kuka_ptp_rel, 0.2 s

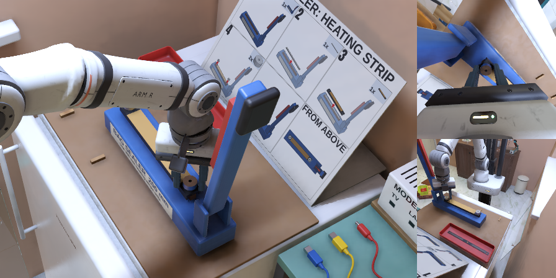R joints 2 24 101 -2 56 -42, 581 -27 99, -1 -3 -100, -67 75 -2, 33. Torso joints 430. Base. Camera 73 -575 1077, 46 46 -76, 75 -66 6

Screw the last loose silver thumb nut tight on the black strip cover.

PTP_REL {A1 -0.12, A2 0.08, A3 -0.22, A4 -0.26, A5 0.27, A6 0.18}
GRIP(0.2)
